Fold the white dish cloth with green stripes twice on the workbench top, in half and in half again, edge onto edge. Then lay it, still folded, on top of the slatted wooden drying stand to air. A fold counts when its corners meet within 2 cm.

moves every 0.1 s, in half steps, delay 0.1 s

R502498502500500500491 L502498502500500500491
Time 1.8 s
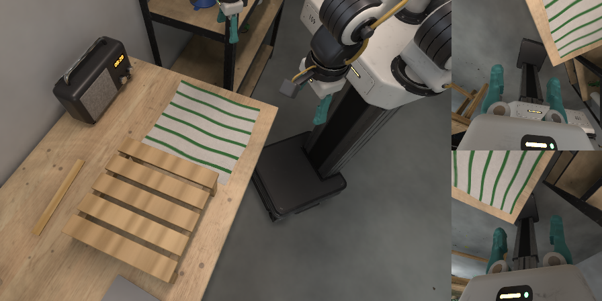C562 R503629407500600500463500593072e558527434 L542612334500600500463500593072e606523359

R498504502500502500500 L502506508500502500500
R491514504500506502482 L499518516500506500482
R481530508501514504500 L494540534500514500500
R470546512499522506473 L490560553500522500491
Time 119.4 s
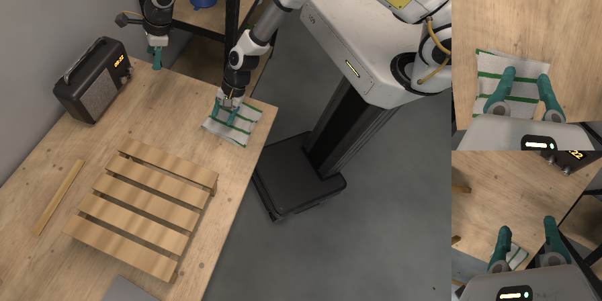C562 R450647399475597491466500594054e525553427 L498679372474589462415497552036e554569389

L467504529464502495500
L476502523473502495500
L484502513481502497500
hold
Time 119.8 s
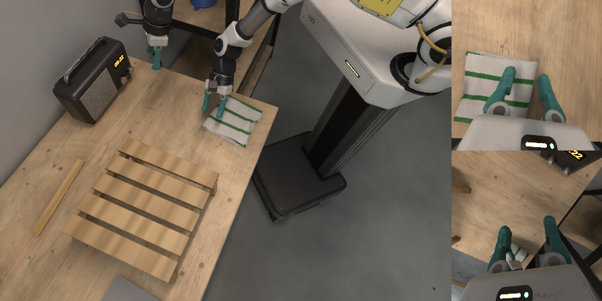C562 R450647399475597491466500594054e525553427 L491680377478579443415513552036e553580393

L500500502
hold
L502498500500500500500
hold
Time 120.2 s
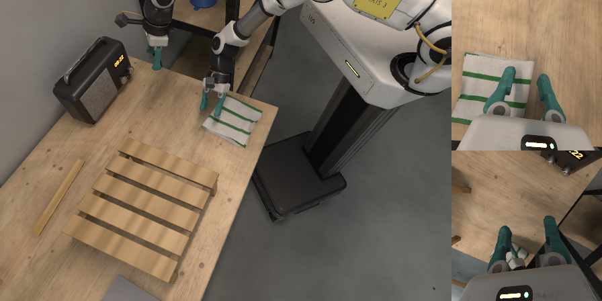C562 R450647399475597491466500594054e525553427 L490680378477578442416514552036e553581394

hold
L504512501
L504526501
L503538504
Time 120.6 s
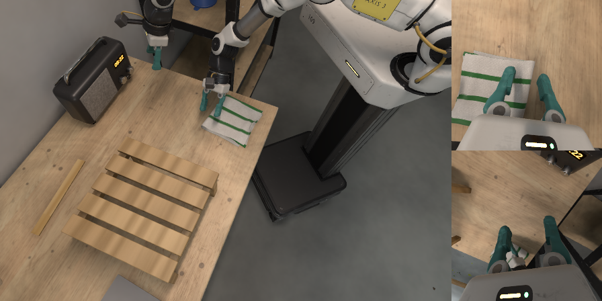C562 R450647399475597491466500594054e525553427 L490683378478578441416515552036e553583393

L501544504500500500500
L502538502
L504524499500500500494
L504510497
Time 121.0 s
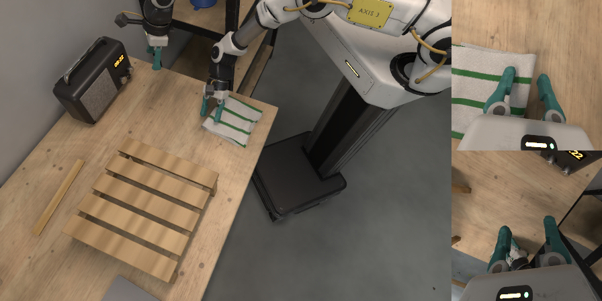C562 R450647399475597491466500594054e525553427 L490690378478578441416515551036e552591393

L502502498498500498489
L502502498497500494500
L504502497497500494486
L504500497497500494500
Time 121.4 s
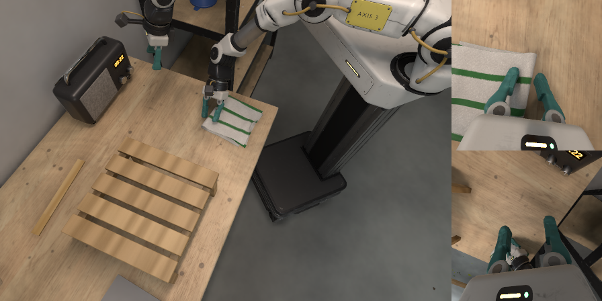C562 R450647399475597491466500594054e524553427 L490691379480577440416518551019e552593392

L504500497497500494492
L506500497497500494500
L504500499497500496500
hold
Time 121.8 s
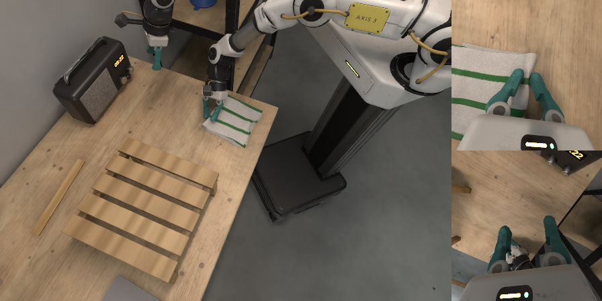C562 R450647399475597491466500594054e525553427 L490691378483577438416522550011e551595392

L504500499500500498500
hold
hold
L504502499503502504500
L502504500503502506500
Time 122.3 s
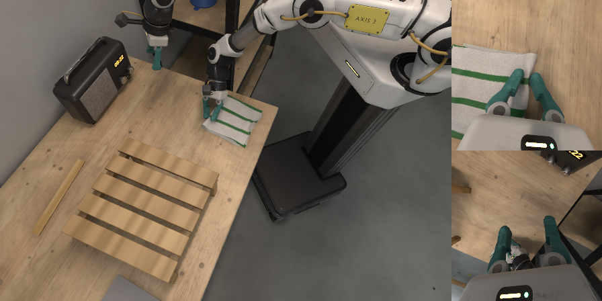C562 R450647399475597491466500594054e525553427 L490691378483577438417522550010e551595392

L502504500503500506500
L502506500
L502506500502500500495
L502506500502500500495
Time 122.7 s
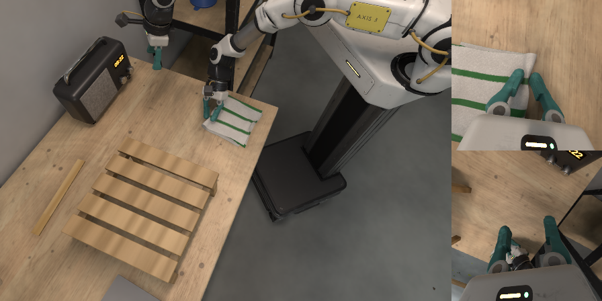C562 R451647399475597491466500594054e524553427 L490691378480577439416519551010e552594392

L504506499502500500495
L506506499500500498500
hold
L504504497
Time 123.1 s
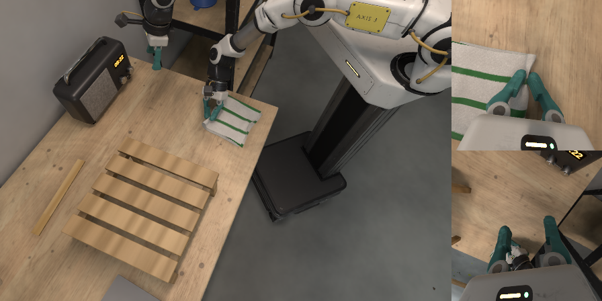C562 R451647399475597491466500594054e524553427 L490691379481577439416519551003e552594392

hold
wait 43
L502500498
L500494500e503498504
L496486501e503496507
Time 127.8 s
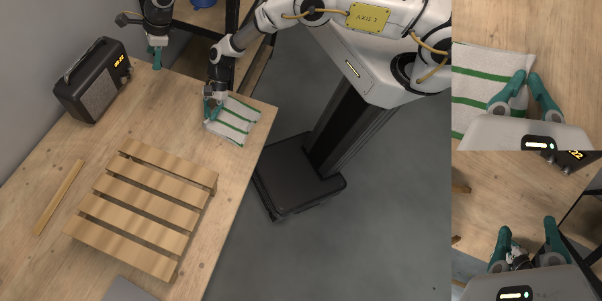C562 R450647399475597491466500594054e525553427 L490691379481577439416520551003e552594392

L491480506e502494502
L487480509e499500494
L482486512e498514490
L482492512e495524487
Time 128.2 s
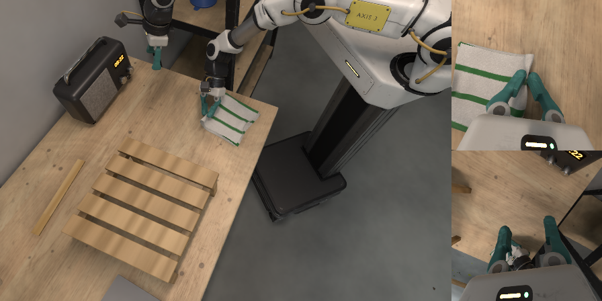C562 R450647399475597491466500594054e525553427 L487688380481577439416519551003e552594392

L487496509e493524487
L493496503
hold
hold
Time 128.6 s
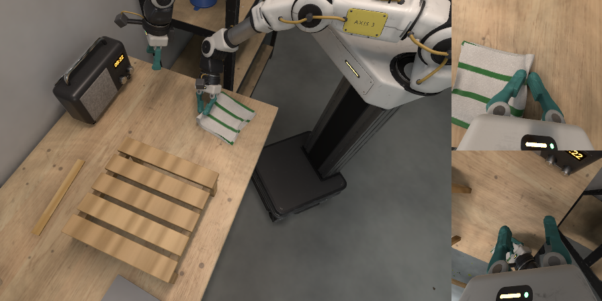C562 R450647399475597491466500594054e525553427 L485687382481577439416520551003e551597390

hold
L502498500
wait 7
L500502500
L498506502
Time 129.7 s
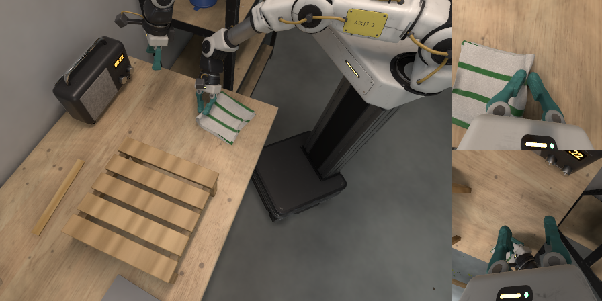C562 R450647399475597491466500594054e525553427 L484688382481577439416519551003e551598390

L498508502
L500508500500500500529
L500504500
hold
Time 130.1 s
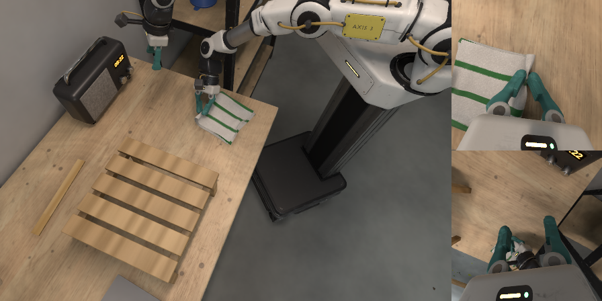C562 R450647399475597491466500594054e525553427 L483689382481577439416520551003e551601390

hold
hold
hold
hold
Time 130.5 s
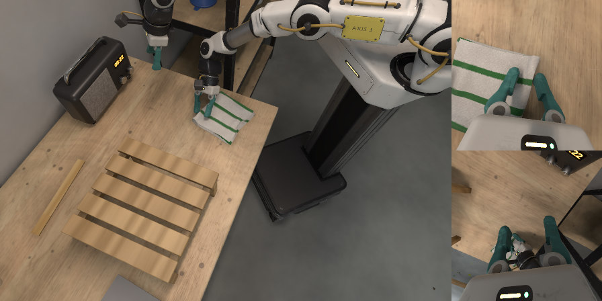C562 R450647399475597491466500594054e525553427 L483690383481577439416520551032e551601390

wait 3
L502490500
L502480500500500502511
L505468503503502504500
L510462508503504506500
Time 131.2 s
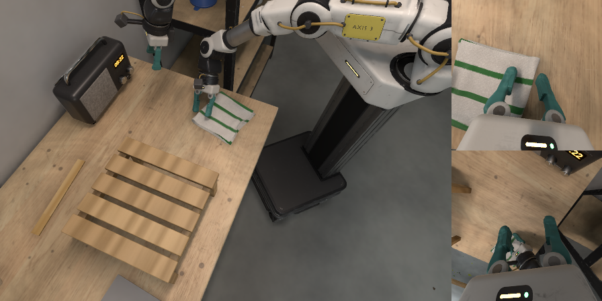C562 R450647399475597491466500594054e525553427 L483687383481577440416519551032e551597390

L519460517506508509500
L527466523509510513518
L526474519509510513500
L521484512508506511500
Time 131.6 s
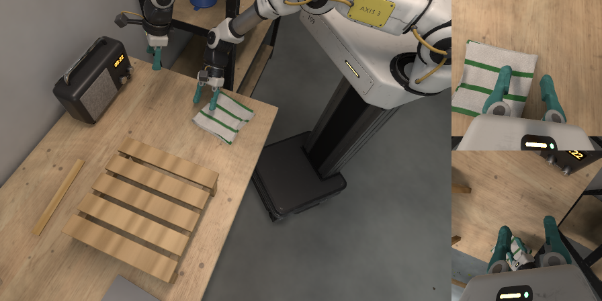C562 R450647399476597491466500594054e525553427 L487680387471578445418510557050e553582395

L513492506
L506496501
hold
hold
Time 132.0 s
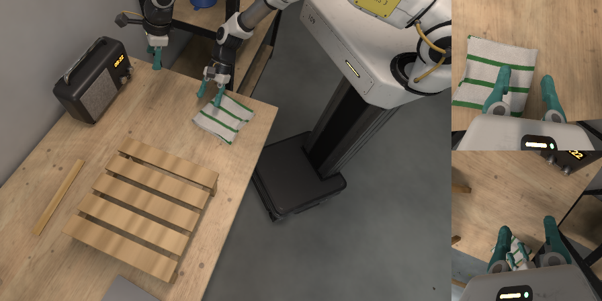C562 R450647399476597491466500594054e525553427 L488679388468579447419506558050e554579396

hold
L502506502
L501514504
L497528507
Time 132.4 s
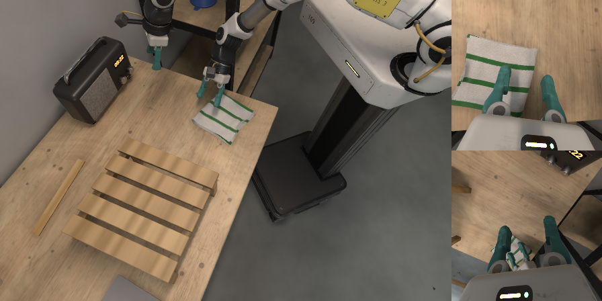C562 R451647399475597491466500594054e525553427 L488681388468579447419506558050e554581396

L493538507
L495542507500502502500
L499540504
L500532502
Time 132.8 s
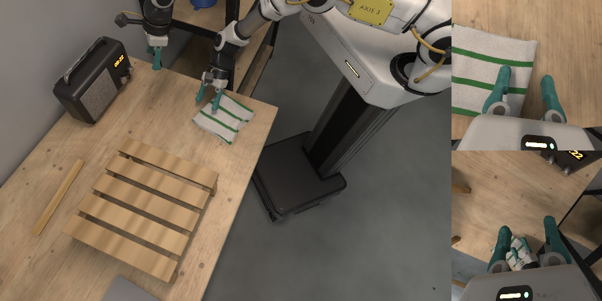C562 R450647399475597491466500594054e525553427 L487689390467578447419506559050e553590395

L504520499500500500487
L509510494
L515506491500500498475
L518508488499500496500e503498504
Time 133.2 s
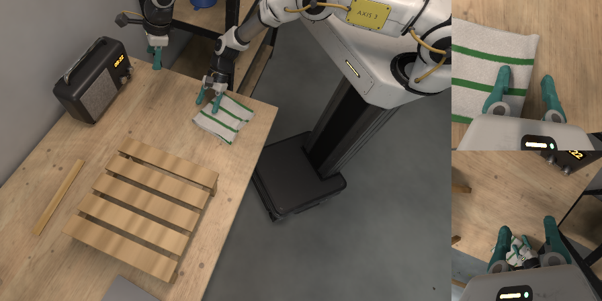C562 R450647399475597491466500594054e525553427 L487691390467578447419505559051e553592395

L524508485497500493462e505498505
L527510481494500491500
L520508486494500491493
L514508489497500493494
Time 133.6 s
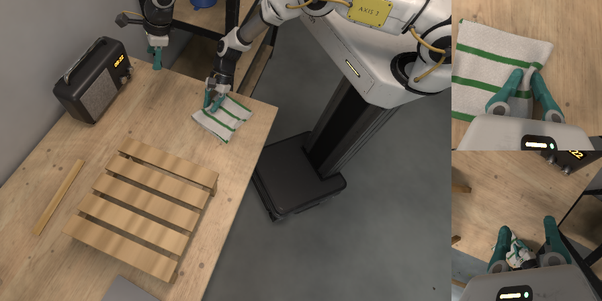C562 R451647399475597491466500594054e525553427 L490691387470578445420511559005e554592396

hold
hold
hold
hold
hold
